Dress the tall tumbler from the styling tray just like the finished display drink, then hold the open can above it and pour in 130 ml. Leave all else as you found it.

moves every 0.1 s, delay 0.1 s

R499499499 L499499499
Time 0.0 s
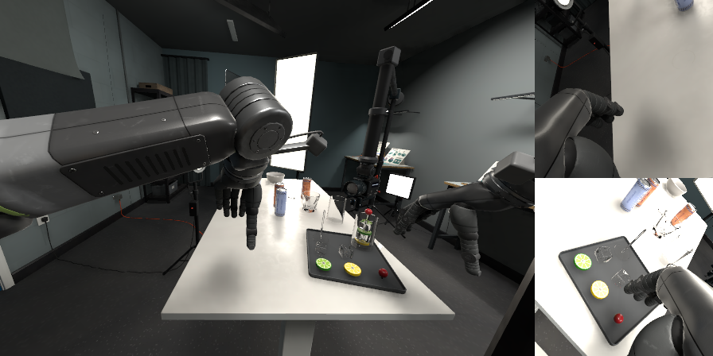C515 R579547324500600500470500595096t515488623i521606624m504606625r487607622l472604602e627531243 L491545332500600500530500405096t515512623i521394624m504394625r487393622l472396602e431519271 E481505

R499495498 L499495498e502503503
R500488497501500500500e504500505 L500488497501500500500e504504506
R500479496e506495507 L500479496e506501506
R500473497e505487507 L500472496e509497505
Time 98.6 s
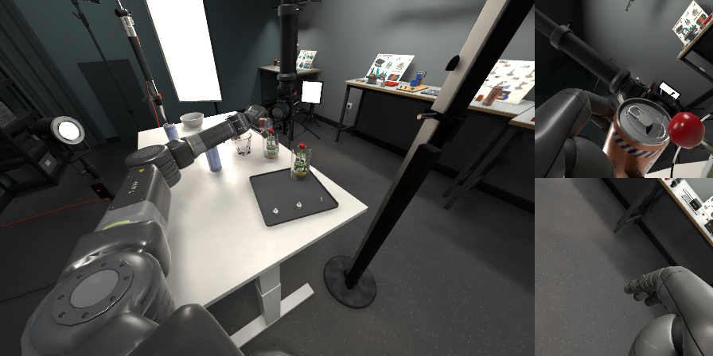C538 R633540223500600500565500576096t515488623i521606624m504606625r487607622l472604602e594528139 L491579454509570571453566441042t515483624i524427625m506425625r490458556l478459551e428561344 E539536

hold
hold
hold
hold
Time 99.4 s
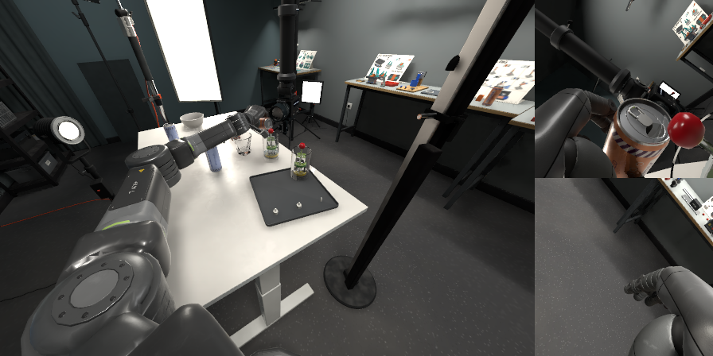C538 R633540223500600500565500576096t515488623i521606624m504606625r487607622l472604602e594528139 L491579454509570571453566441042t515483624i524427625m506425625r490458556l478459551e428561344 E539536

hold
hold
hold
hold
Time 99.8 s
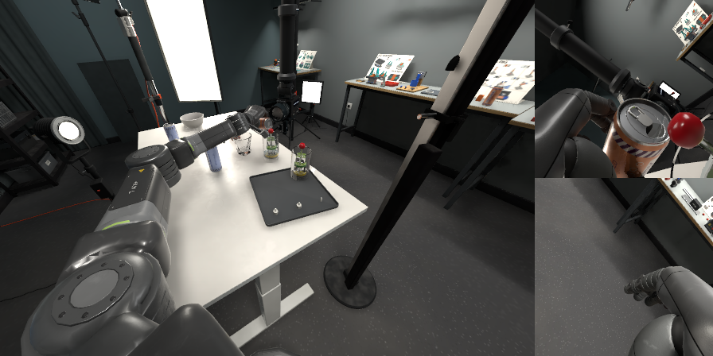C538 R633540223500600500565500576096t515488623i521606624m504606625r487607622l472604602e594528139 L491579454509570571453566441042t515483624i524427625m506425625r490458556l478459551e428561344 E539536

hold
hold
hold
hold
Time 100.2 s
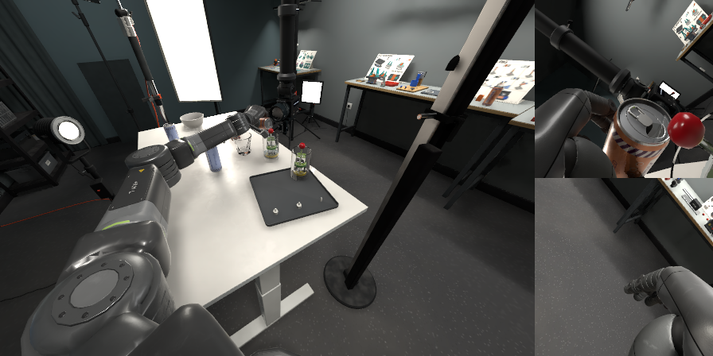C538 R633540223500600500565500576096t515488623i521606624m504606625r487607622l472604602e594528139 L491579454509570571453566441042t515483624i524427625m506425625r490458556l478459551e428561344 E539536

hold
hold
hold
hold
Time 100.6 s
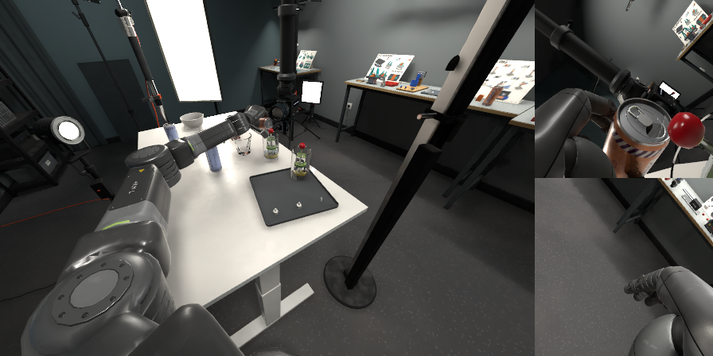C538 R633540223500600500565500576096t515488623i521606624m504606625r487607622l472604602e594528139 L491579454509570571453566441042t515483624i524427625m506425625r490458556l478459551e428561344 E539536

hold
hold
hold
hold
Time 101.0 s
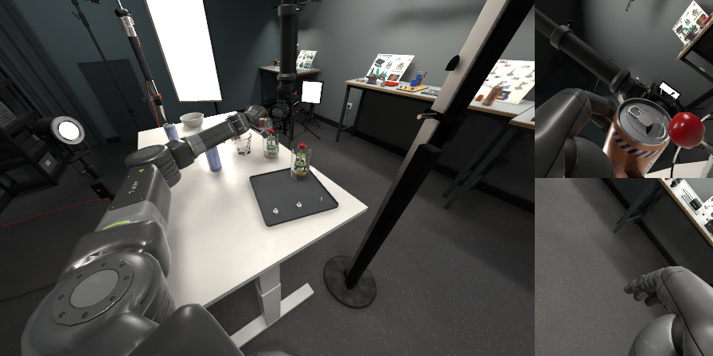C538 R633540223500600500565500576096t515488623i521606624m504606625r487607622l472604602e594528139 L491579454509570571453566441042t515483624i524427625m506425625r490458556l478459551e428561344 E539536

hold
hold
hold
hold
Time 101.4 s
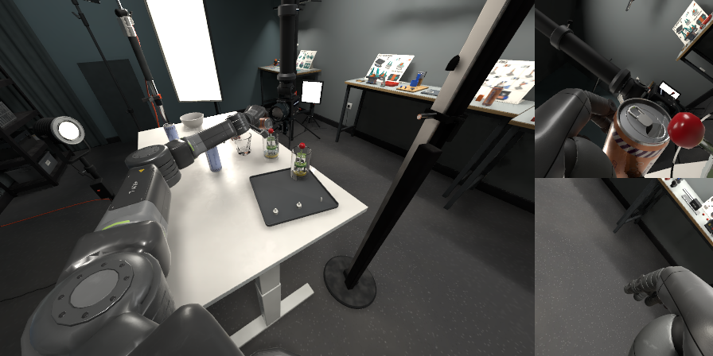C538 R633540223500600500565500576096t515488623i521606624m504606625r487607622l472604602e594528139 L491579454509570571453566441042t515483624i524427625m506425625r490458556l478459551e428561344 E539536

hold
hold
hold
hold
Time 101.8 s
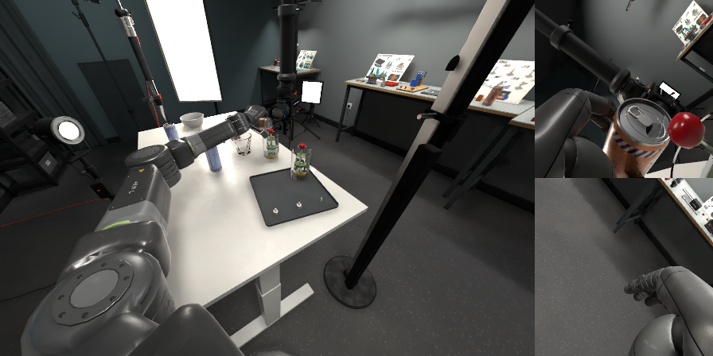C538 R633540223500600500565500576096t515488623i521606624m504606625r487607622l472604602e594528139 L491579454509570571453566441042t515483624i524427625m506425625r490458556l478459551e428561344 E539536

hold
hold
hold
hold
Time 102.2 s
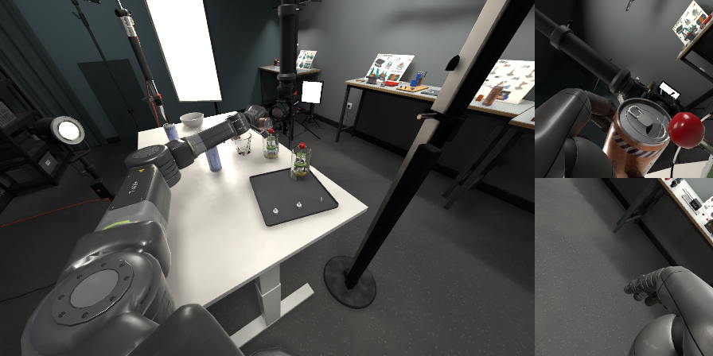C538 R633540223500600500565500576096t515488623i521606624m504606625r487607622l472604602e594528139 L491579454509570571453566441042t515483624i524427625m506425625r490458556l478459551e428561344 E539536

hold
hold
hold
hold
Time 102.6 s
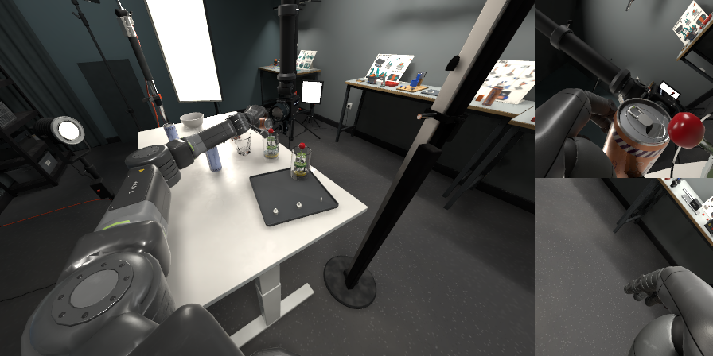C538 R633540223500600500565500576096t515488623i521606624m504606625r487607622l472604602e594528139 L491579454509570571453566441042t515483624i524427625m506425625r490458556l478459551e428561344 E539536

hold
hold
hold
hold
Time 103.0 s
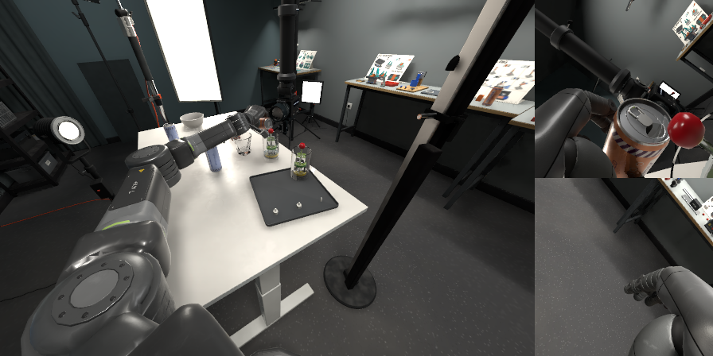C538 R633540223500600500565500576096t515488623i521606624m504606625r487607622l472604602e594528139 L491579454509570571453566441042t515483624i524427625m506425625r490458556l478459551e428561344 E539536

hold
hold
hold
hold
